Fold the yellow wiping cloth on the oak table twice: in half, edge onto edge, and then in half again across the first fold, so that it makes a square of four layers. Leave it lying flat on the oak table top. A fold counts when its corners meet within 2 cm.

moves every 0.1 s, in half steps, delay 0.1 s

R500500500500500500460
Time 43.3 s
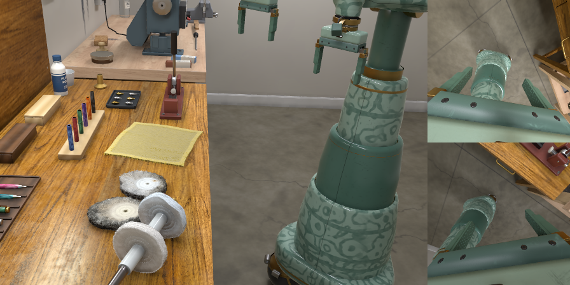C526 R537572589501600500427500568110e538487655 L587584529500600500427500569110e659520528

R493508484498496501460
R482520460493488503460
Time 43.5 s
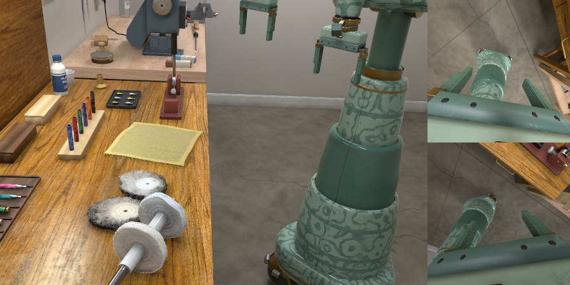C526 R537572589500600500427501568081e538487655 L587584529500600500427500569110e659520528

R472534438488480503462
R465546424486476504500
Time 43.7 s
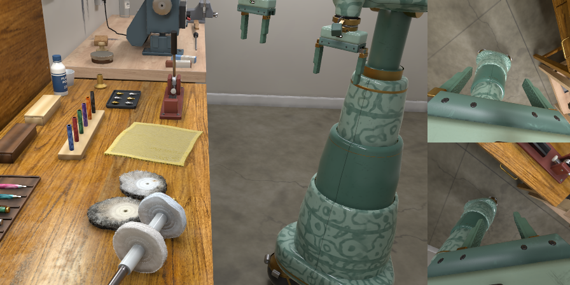C526 R534575583499600496423502564047e538490652 L587584529500600500427500569110e659520528

R461552419485474505500
R463556418483474506500
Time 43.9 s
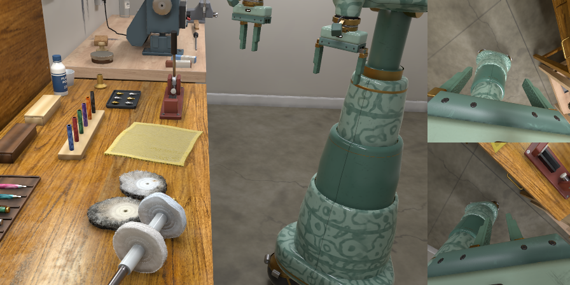C526 R530581574499600491417504556031e539495647 L587584529500600500427500569110e659520528

R464560422483474506500
R465564424483472506500
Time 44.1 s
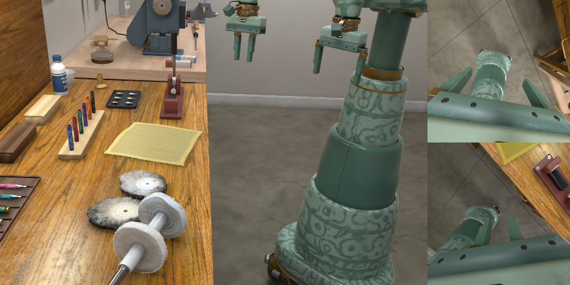C526 R526588565498599484412506547031e541500639 L587584529500600500427500569110e659520528

R467566427483474506500
R469564433485476505500
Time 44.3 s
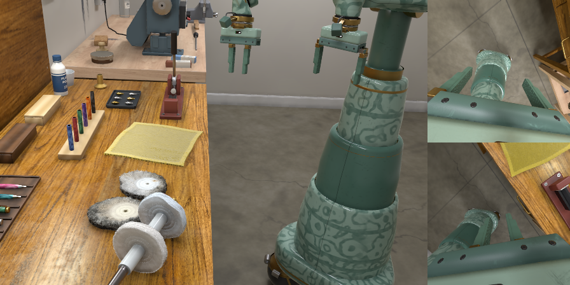C526 R522595557499598478407507537031e542504631 L587584529500600500427500569110e659520528

R476554447487480506500
R483542462489484505500
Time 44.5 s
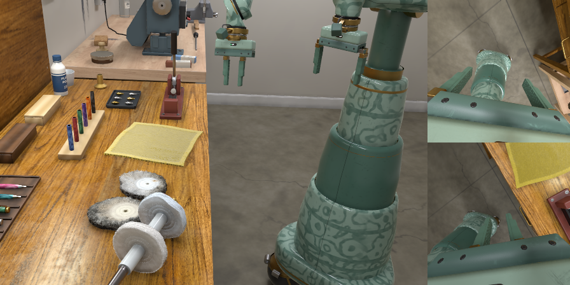C526 R519602550500596473404508528031e544507621 L587584529500600500427500569110e659520528

R490524478493490503500
R494508492
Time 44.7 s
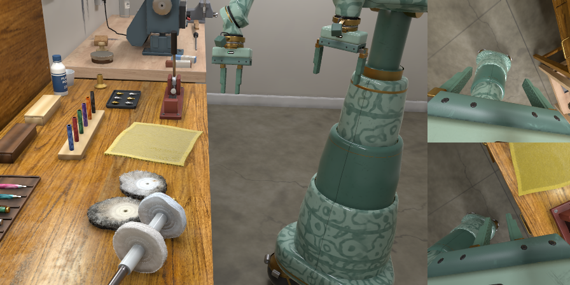C526 R517606547500595470403507523031e546508613 L587584529500600500427500569110e659520528

hold
R500500500
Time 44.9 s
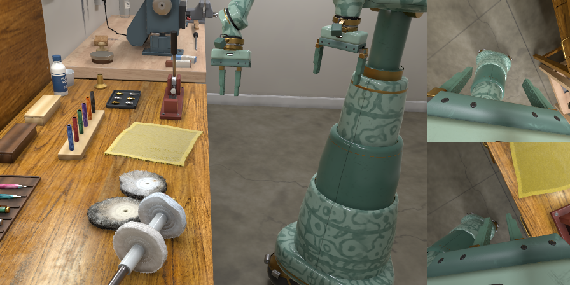C526 R517607546500595469403507522031e546508611 L587584529500600500427500569110e659520528

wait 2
R500498500
L500504500
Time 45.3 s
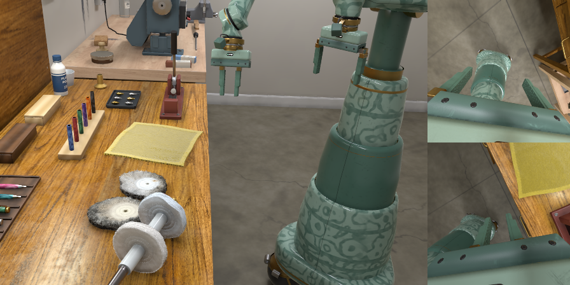C526 R517607546499595469403507522031e546508611 L587584529500600500427500569110e659520528

Re495506509 L501508502e500510500
L503510501e503514501
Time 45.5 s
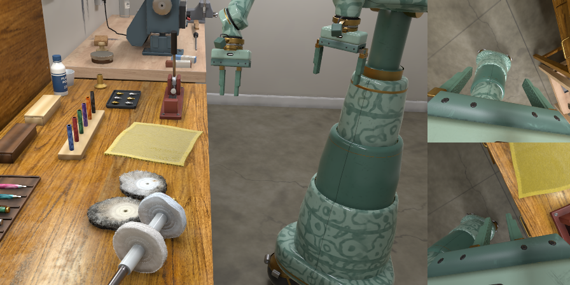C526 R517606546499595469403507522031e546508611 L587585529500600500427500568110e659520528

Re493510514 L502512499e503516501
Re493510514 L500512500e500514500
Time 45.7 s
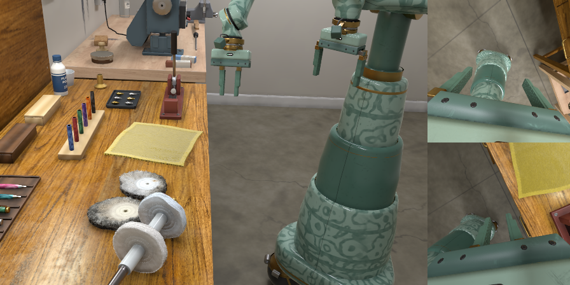C526 R517607546499595469403507522031e545509613 L587586529500600500427500569110e659522528

Re493512514 L500514500e500518500
Re491514515 L500518500e500520500
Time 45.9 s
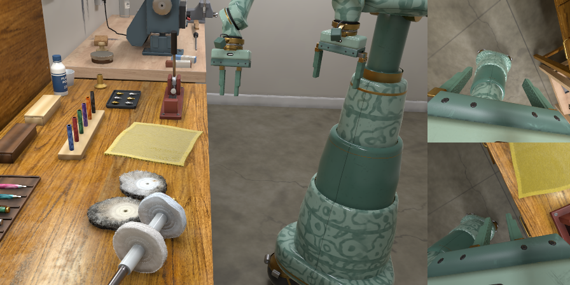C526 R517606546499595469403507522031e545511614 L587587529500600500427500569110e659524528

Re492516517 L500520500e500522500
Re490516518 L500522500e500524500
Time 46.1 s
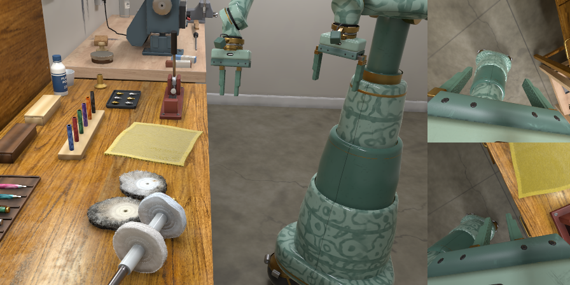C526 R517606546499595469403507522031e544512616 L587589529500600500427500569110e659526528

Re490518518 L500524500e500526500
R500498500e490518518 L500526500e500528500
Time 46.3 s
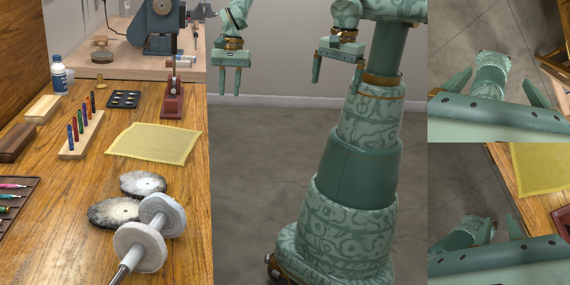C526 R517607546499595469403507522031e543514618 L587592529500600500427500569110e659528528

Re490520518 L500528500e500530500
R500498500e488520517 L501530502e500532500
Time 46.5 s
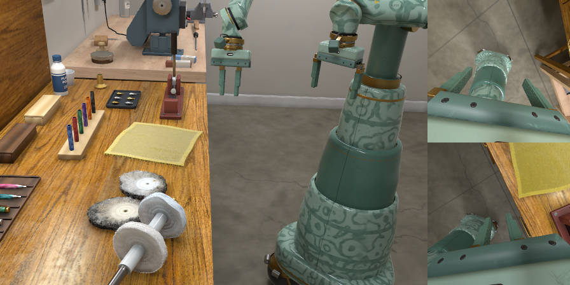C526 R517606546499595469403507522031e542516620 L587595529500600500427500569110e659531528

Re488522517 L501532502e500534500
R500498500e488524517 L502534499e500536500
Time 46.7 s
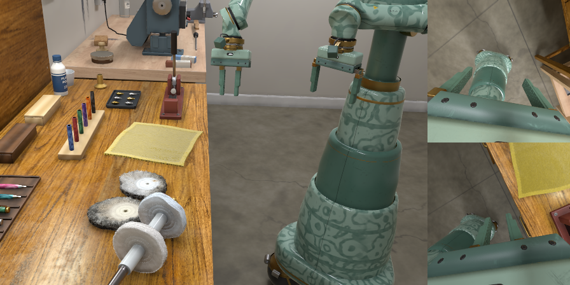C526 R517606546499595469403507522031e541518622 L587598529500600500427500569110e659535528

Re488524517 L502536499e500536500
Re488524517 L500536500e500538500
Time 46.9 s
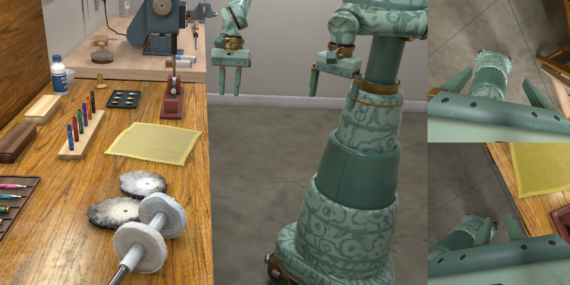C526 R517606546499595469403507522031e539521624 L587602529500600500427500569110e659539528

Re487526515 L500538500e500540500
Re487526515 L500538500e500542500
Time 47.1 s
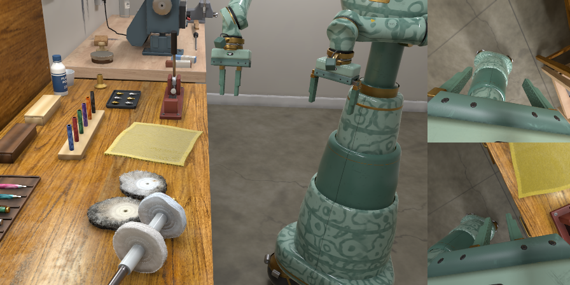C526 R517606546499595469403507522031e538524626 L587607529500600500427500569110e659543528

Re486526513 L500540500e500542500
Re486524513 L501542502e500542500
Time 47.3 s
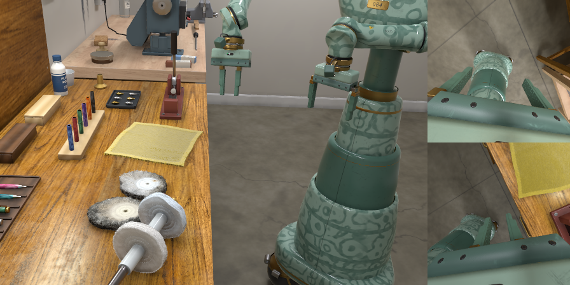C526 R517606546499595469403507522031e536527627 L587611529500600500427500569110e659547528

Re486524513 L501544502e499542498
Re487526510 L502544499e501542497
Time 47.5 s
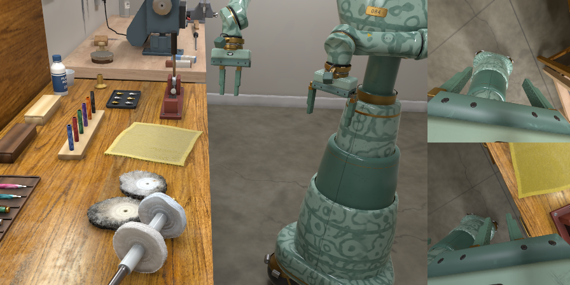C526 R517606546499595469403507522031e535529629 L587616529500600500427500569110e659552528

Re487526510 L502544499e499542498
Re486524508 L500544500e499542498
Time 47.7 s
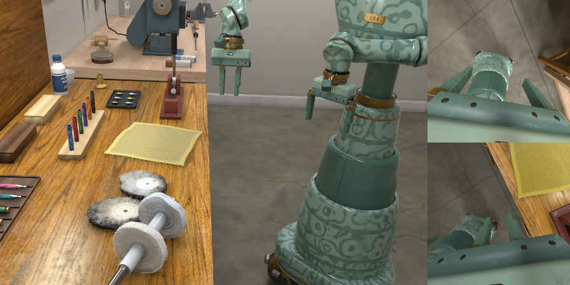C526 R517606546499595469403507522031e533532630 L587621529500600500427500569110e659557528

Re486524508 L500544500e499542498
Re486524508 L500542500e500542500
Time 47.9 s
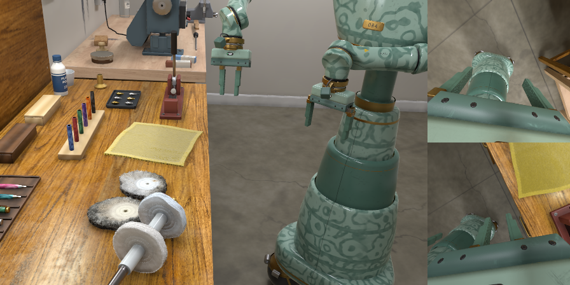C526 R517606546499595469403507522031e532535631 L587626529500600500427500569110e659561528

Re485524507 L500540500e500542500
Re487524506 L501540502e500542500
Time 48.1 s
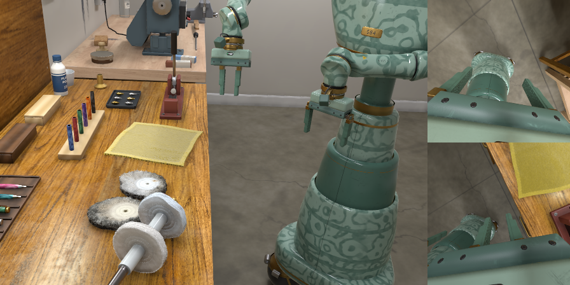C526 R517606546499595469403507522031e530538632 L587631529500600500427500569110e659566528

R500498500e487524506 L501538502e499542498
Re486524504 L500540500e499542498
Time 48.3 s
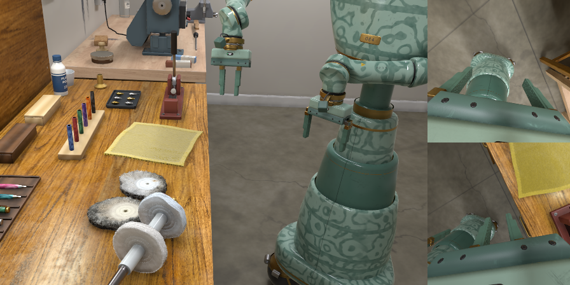C526 R517606546499595469403507522031e529540633 L587635529500600500427500569110e659571528

Re486524504 L502542499e499542498
Re486522504 L502538499e500542500
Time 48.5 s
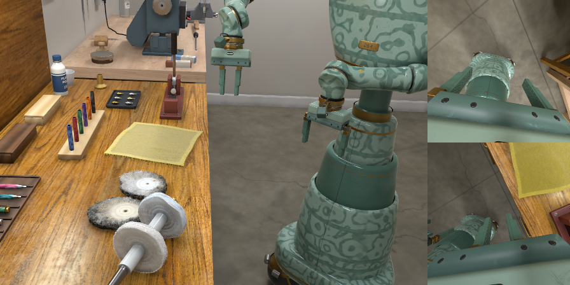C526 R517606546499595469403507522031e527543634 L587640530500600500427500569110e659575528

Re486522502 L500538500e500542500
Re486524502 L500540500e499542498
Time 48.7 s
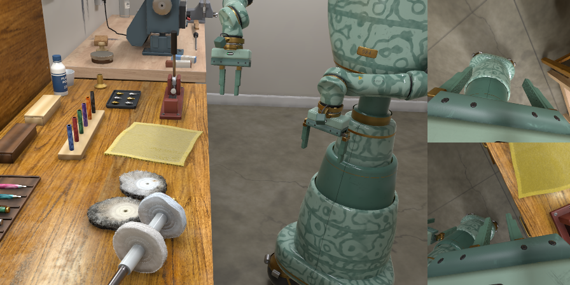C526 R517606546499595469403507522031e526545635 L587644529500600500427500569110e659580527

Re486524502 L500540500e499542498
Re486522502 L500538500e499542498
